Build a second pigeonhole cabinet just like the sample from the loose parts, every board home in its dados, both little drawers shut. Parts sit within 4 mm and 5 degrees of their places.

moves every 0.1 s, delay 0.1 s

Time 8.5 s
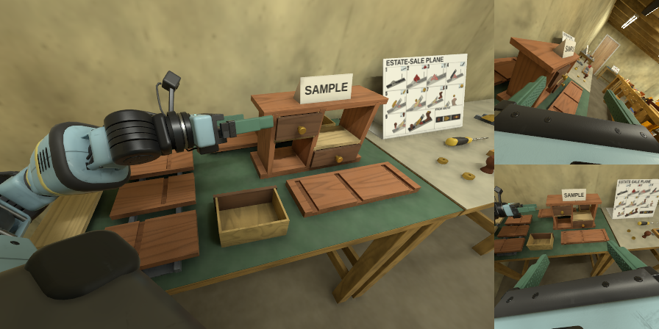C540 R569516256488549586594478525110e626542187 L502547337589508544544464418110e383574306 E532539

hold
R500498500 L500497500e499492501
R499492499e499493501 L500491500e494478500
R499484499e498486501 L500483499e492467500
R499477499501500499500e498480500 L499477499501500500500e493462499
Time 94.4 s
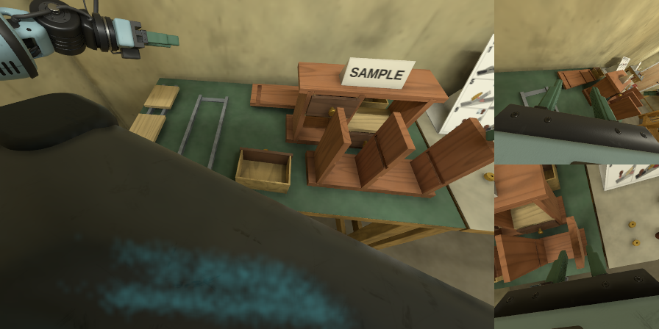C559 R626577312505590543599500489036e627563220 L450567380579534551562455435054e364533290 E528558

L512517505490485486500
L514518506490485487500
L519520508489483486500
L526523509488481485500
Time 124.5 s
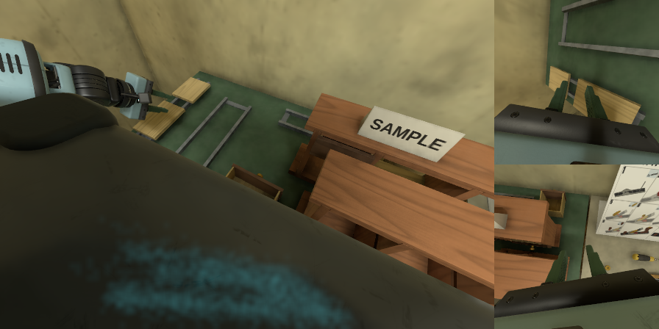C559 R629561265517587546598490484036e630546170 L432608371542571557463571440033e367525292 E528558

hold
hold
hold
E499500
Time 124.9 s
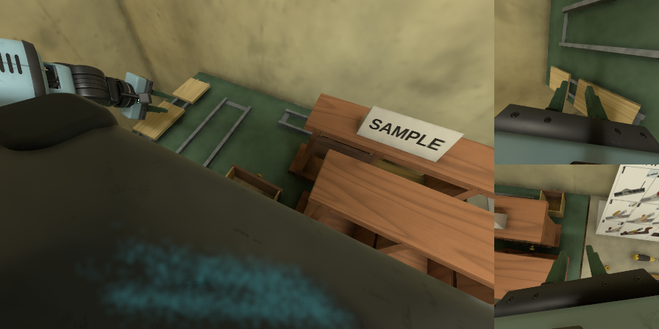C559 R629562266516587547598490484036e630546171 L432608371542570557462571440033e367525293 E528558

E485502
E457505
E424509
E399512
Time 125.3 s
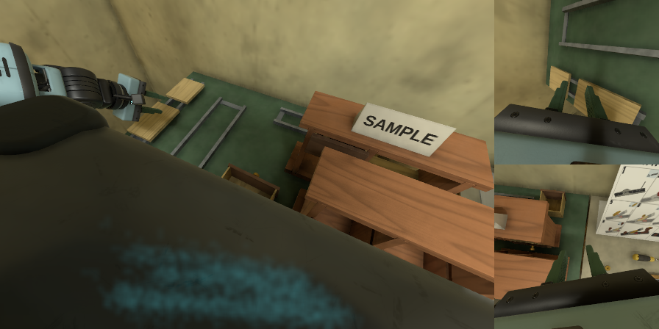C559 R627561273514587547599490490036e633546179 L424608367539570560466571438033e363525285 E525558

E390514
E401512
E431509
hold
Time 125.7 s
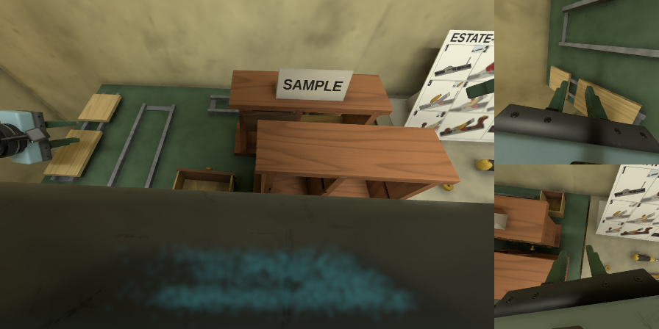C562 R597560325492587549594490533036e642545241 L373607324510570570495571430033e353524224 E500562

hold
hold
hold
hold
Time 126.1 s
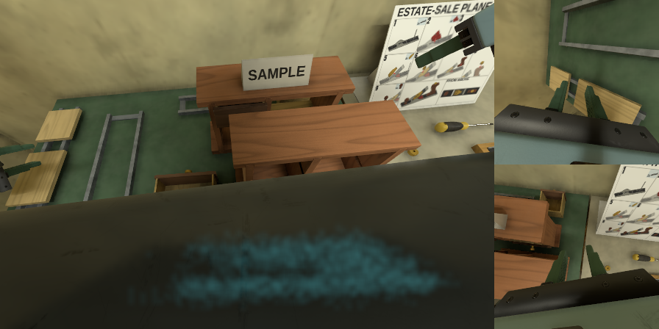C563 R584560337486587547589490545036e640545260 L362607308501570571504571430033e355523206 E492562

hold
L500502501497503505503
L499505503494505511508
L499507505491508517500
L499508507489510520504
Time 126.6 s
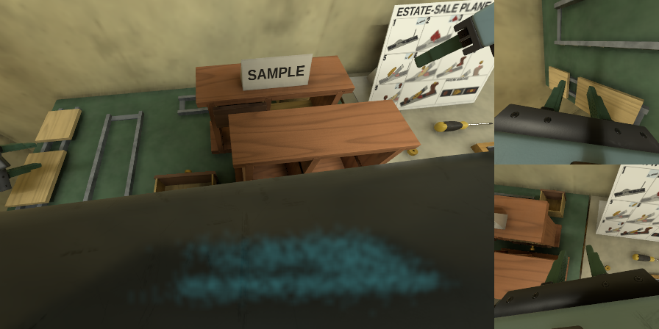C563 R584560337486587547589490545036e640545260 L362608308496574567493566426041e355523208 E492562

L498509507489510520500
L497508507489509519503
L497506505490508518500
L496505503491507515500e502571494
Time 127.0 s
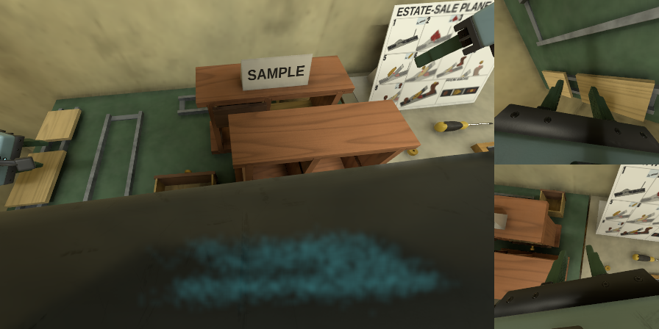C563 R584560337486587547589490545036e640545260 L361611312483582555464547419048e353534212 E492562

L496505504492507513500
L498504507491508515504
L498507508488509518500
L498505511487511520504
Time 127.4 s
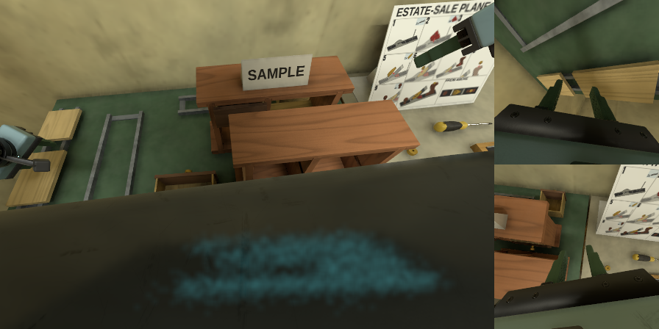C563 R584560337486587547589490545036e640545260 L360614314470584546446526419052e355560213 E492562

L497505512486512521500
L496505513486511522503
L497504515486510521500
L498504517485511521504
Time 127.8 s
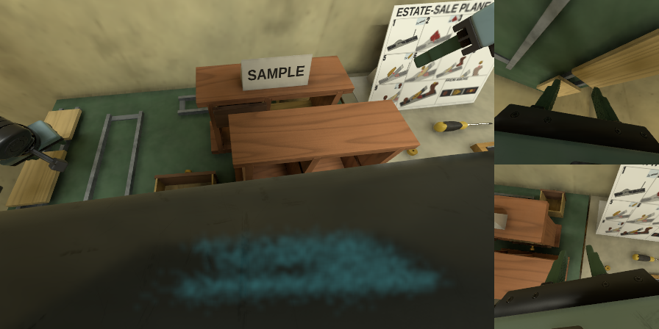C563 R584560337486587547589490545036e640545260 L358616319452580536431490429059e359573225 E492562

L498503519484510521500
L498503520484509521505
L498503522484509521500
L498503523483509520503
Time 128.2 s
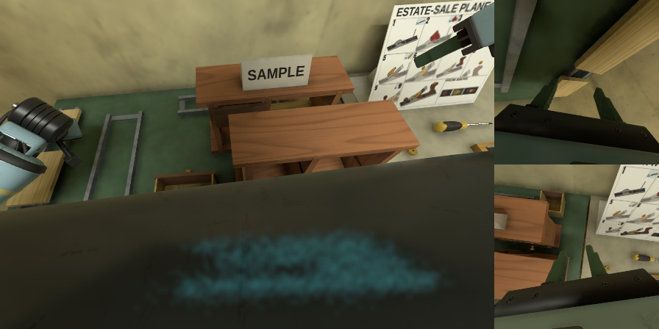C563 R584560337486587547589490545036e640545260 L357618328433569526430452446068e366580240 E492562

L498503523483509519500
L499502523483509519500
L499502522482508519500
L500502522481508519500
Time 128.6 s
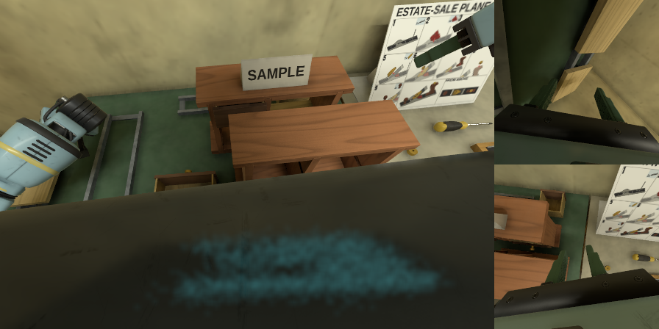C563 R584560337486587547589490545036e640545260 L356619338418553520443423472071e374582254 E492562

L500502521482508519500
L501501518484507517500
L501500514487505513500
L501500509491504509500
